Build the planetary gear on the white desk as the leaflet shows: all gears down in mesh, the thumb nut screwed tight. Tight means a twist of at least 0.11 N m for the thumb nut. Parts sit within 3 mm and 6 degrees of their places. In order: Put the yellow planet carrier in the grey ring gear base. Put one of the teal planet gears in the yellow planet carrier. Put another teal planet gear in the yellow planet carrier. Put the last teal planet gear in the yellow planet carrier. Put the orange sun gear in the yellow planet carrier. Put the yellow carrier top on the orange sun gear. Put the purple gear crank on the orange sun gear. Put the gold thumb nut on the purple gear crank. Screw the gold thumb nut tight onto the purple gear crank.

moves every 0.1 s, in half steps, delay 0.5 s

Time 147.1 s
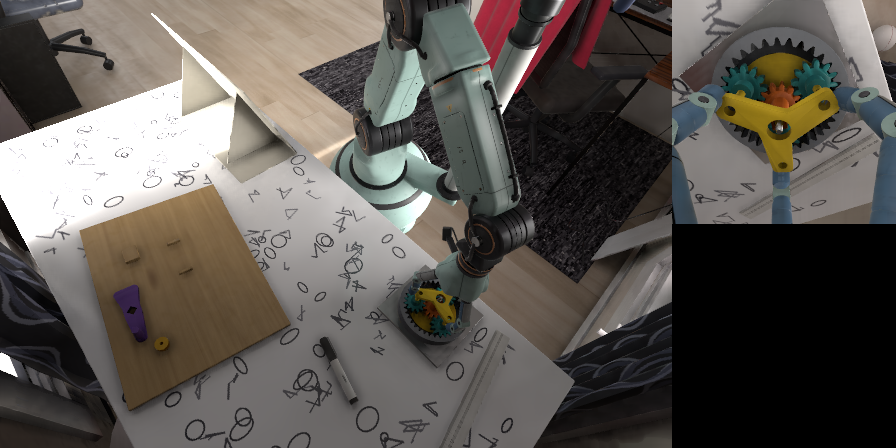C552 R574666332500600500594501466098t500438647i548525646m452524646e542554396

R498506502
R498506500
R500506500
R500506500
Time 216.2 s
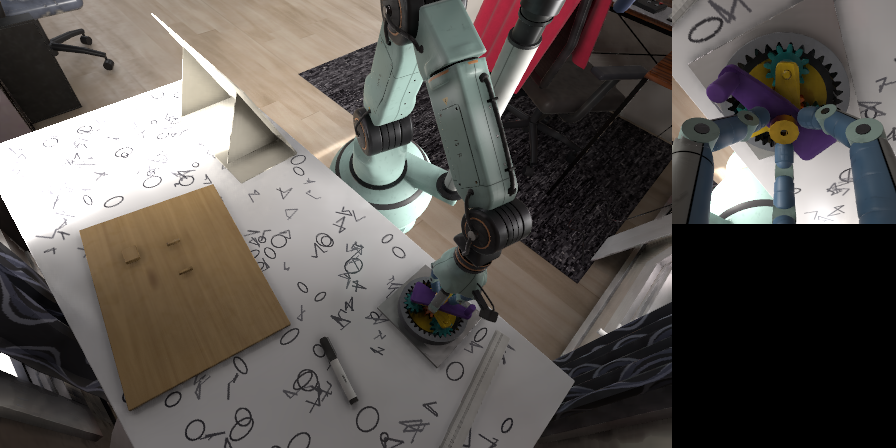C552 R573663333500600500401500515029t500477647i519511647m481511647e540553398

R500500500500438500500
R500500500500438500500
R500500500500438500500
R500500500500440500500
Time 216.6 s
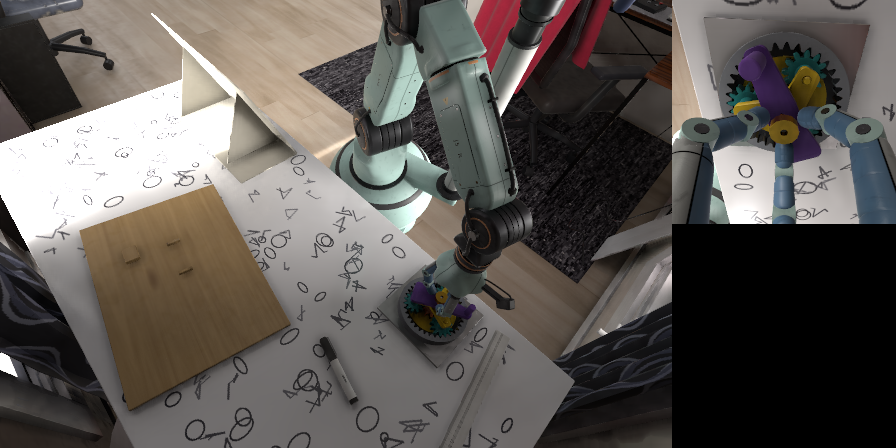C552 R573663333500600500405500470029t500477647i519511647m481511647e541553398

R500500500500440500500
R500500500500438500500
R500500500500438500500
R500500500500440500500
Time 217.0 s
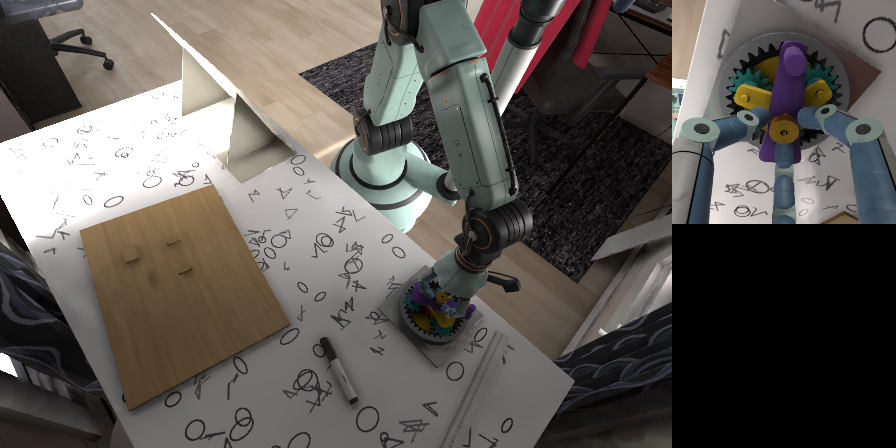C552 R573663333500600500429500430029t500477647i519511647m481511647e541553398

R500500500500438500500
R500500500500438500500
R500500500500440500500
R500500502500440500500
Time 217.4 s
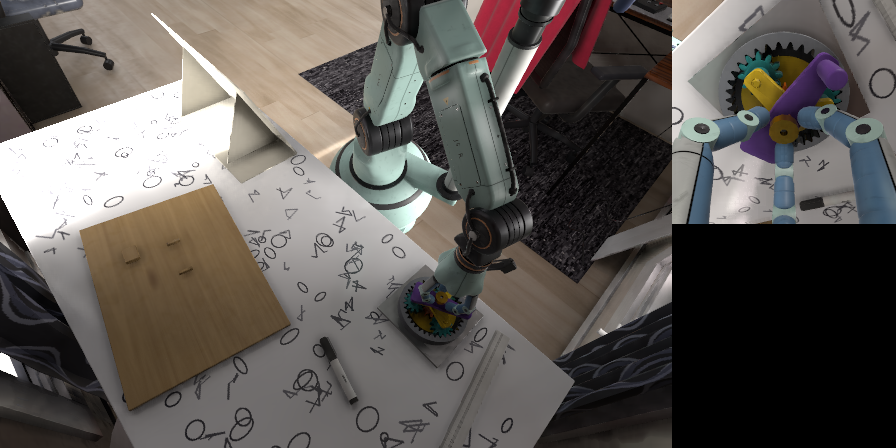C552 R573663333500600500468500405029t500477647i519511647m481511647e541553398

R500500502500438500500
R500500500500438500500
R500500498500438500500
R500500498500438500500
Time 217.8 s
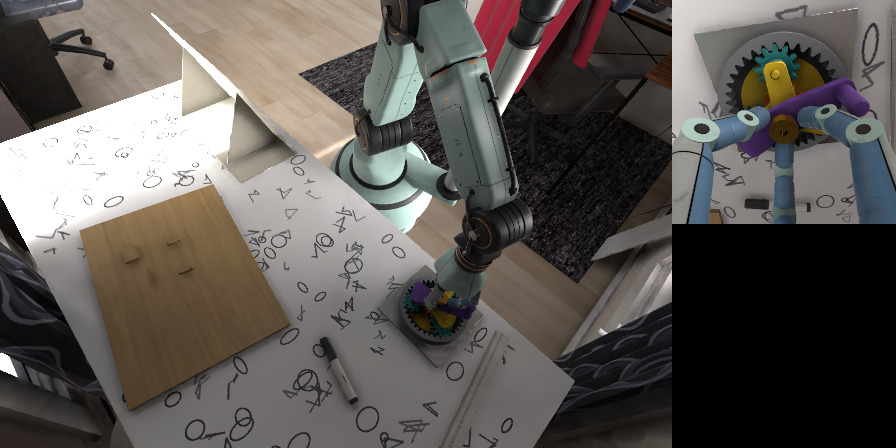C552 R573663333500600500514500401029t500477647i519511647m481511647e541553398

R500500500500448502500
R500500500500472502500
hold
hold
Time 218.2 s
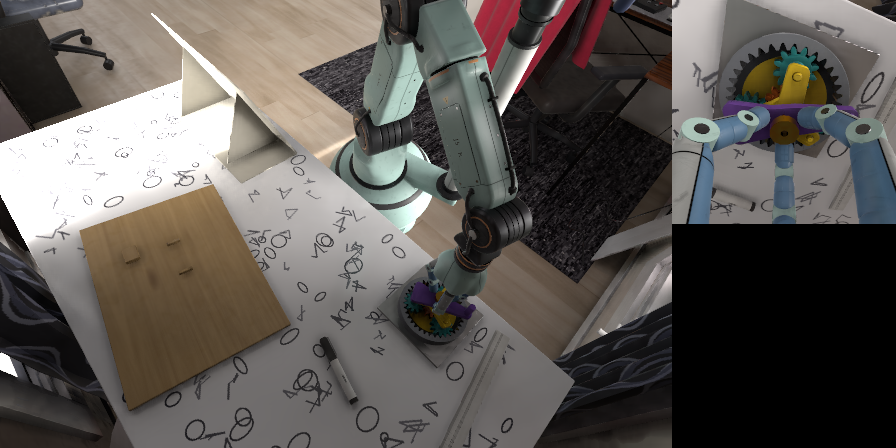C552 R573663333500600500557500418029t500477647i519511647m481511647e540553398

hold
hold
hold
hold
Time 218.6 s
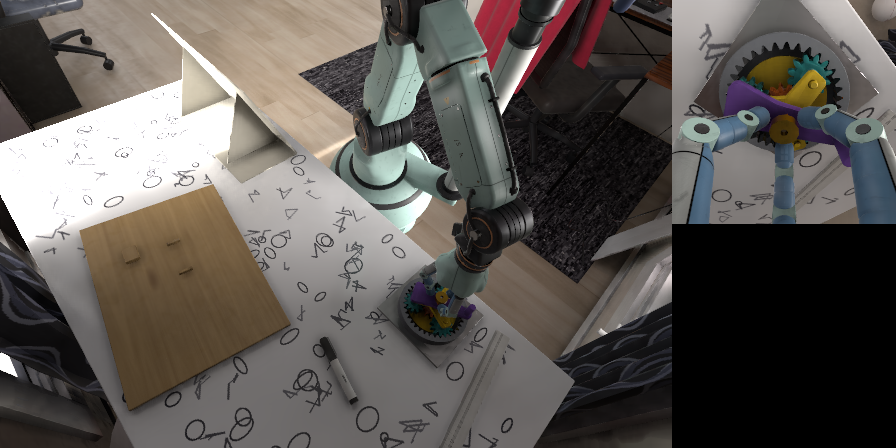C552 R573663333499600500582500443029t500477647i519511647m481511647e541553398

Rt500506499i496498500m504497500
hold
Rt500506500i496498500m504497500
Rt500501500i499500500m501500500
Rt500504498i495497497m505497497
Rt500507496i490494495m510494495
Rt500510495i487492493m513492493
Ri488493494
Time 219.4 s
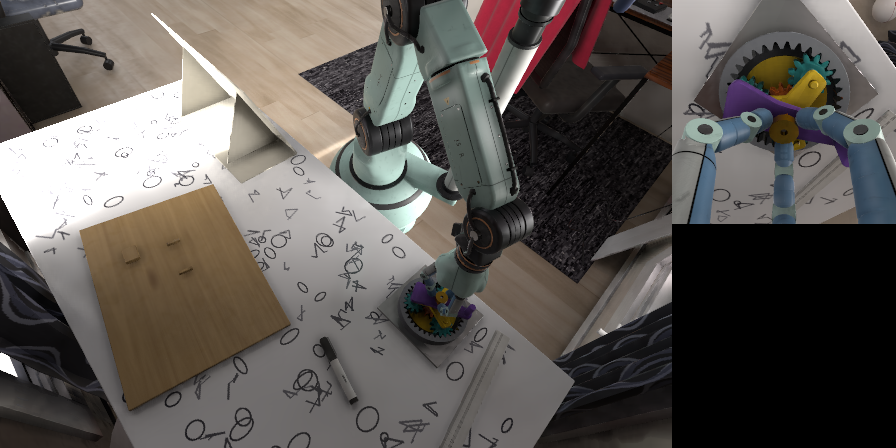C552 R573663333499600500582500443023t500481647i517510647m483510647e541553398

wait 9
R500500500500510498500
R500500500500536498500
R500500502500558500500
R500500502500568500500
R500500500500568500500
R500500500500568500500
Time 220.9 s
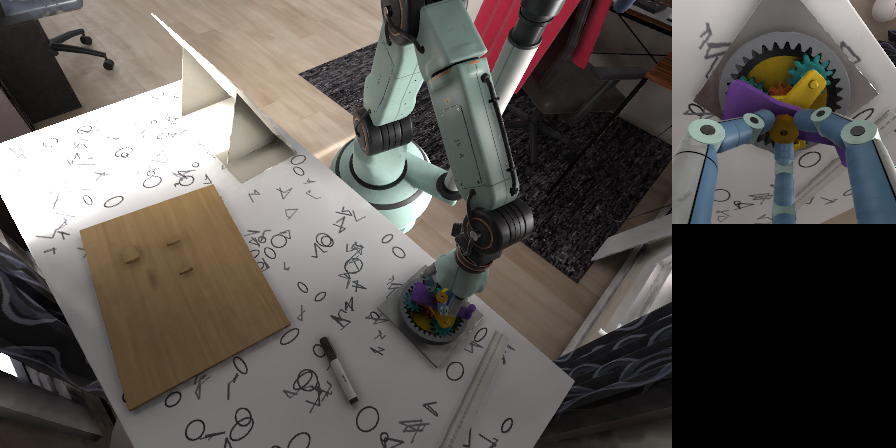C552 R573663333499600500582500443020t500482646i516510646m485509646e541553398

R500500500500568500500
R500500502500568500500
R500500502500568500500
R500500500500568500500
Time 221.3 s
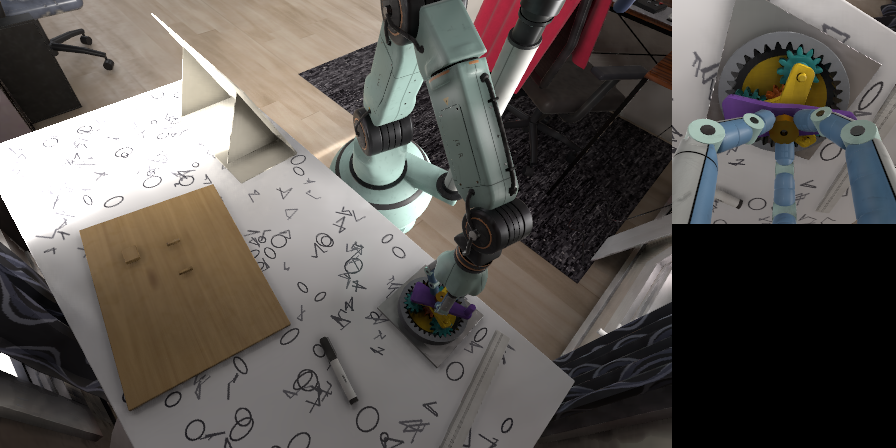C552 R573663333500600500555500417020t500482646i516509646m485509646e540553398

R500500500500568500500
R500500500500568500500
R500500500500568500500
R500500502500566500500
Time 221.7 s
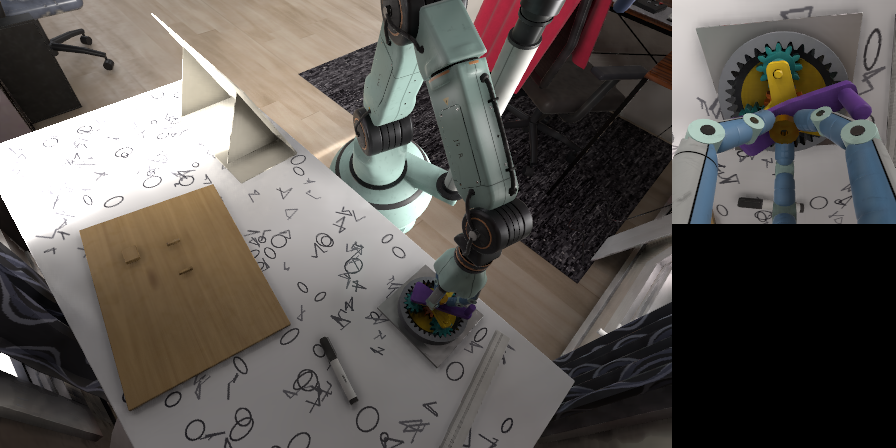C552 R573663333500600500507500400020t500483646i516509646m485510646e541553398

R500500502500568498500
R500500500500558498500
R500500500500530500500i488494494m510491494
hold
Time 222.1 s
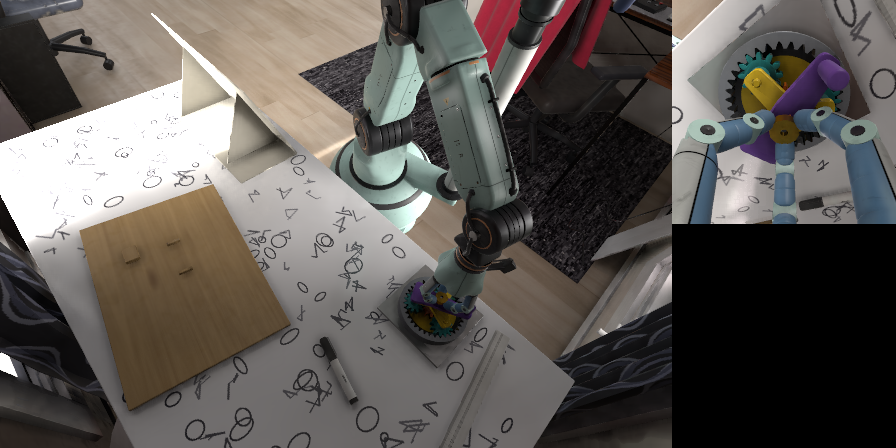C552 R573663333500600500457500410020t500483646i516509646m485510646e541553398

hold
R500500500500500500500t500507497i490495495m509493495
Rt500503499i496498498m504497498
Rt500499500i501500500m499500500
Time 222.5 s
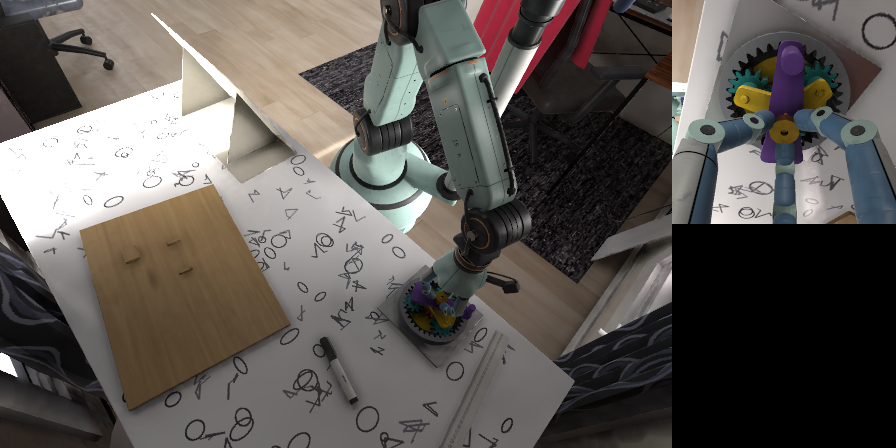C552 R573663333501600500420501440020t500483646i516509646m485510646e540553398

Rt500497500i502501500m498501500
Ri502501500m498502500
Rt500498500m498501500
Ri501501500
Rt500499500
Rt500499500i501500500m499500500
